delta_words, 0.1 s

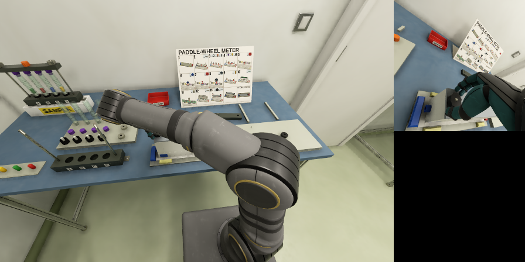R -144 389 357, -1 100 -1, 44 1 90, 37, tips 13 14 105, 20 64 105, 5 63 105. Base. Head -7 47. Camera 529, 0 73 68, 100 0 0

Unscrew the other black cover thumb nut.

R away 1 cw 30 tipright 1 close 8t500506500i500494500m501495500 B500500500
